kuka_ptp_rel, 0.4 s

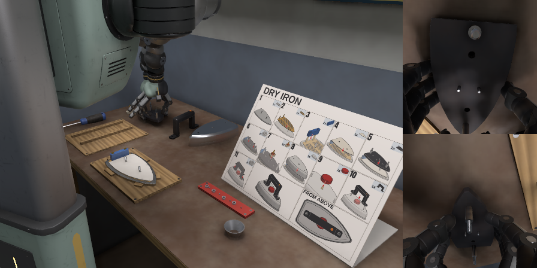R joints 90 -7 -121 68 -50 3 38, 587 108 56, 18 16 -97, -66 76 0, 36, tips 0 -28 145, 23 102 130, 0 26 146, -23 100 131. L joints 86 9 -128 48 -58 30 -93, 638 151 21, -11 -10 -99, 66 -75 0, 79, tips 0 48 145, 23 -51 146, 0 -49 146, -23 -44 147. Torso joints 785. Base. Camera -493 -552 550, 83 36 -43, 39 -92 -1

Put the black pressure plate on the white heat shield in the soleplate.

R: PTP_REL {A1 3.06, A2 2.47, A3 2.29, A4 5.43, A5 -2.27, A6 -0.58, A7 1.82}
R: GRIP(36.5)
L: PTP_REL {A1 0.01, A2 0.03, A3 0.04, A4 0.08, A5 -0.01, A6 -0.07, A7 0.03}
L: GRIP(64.2)
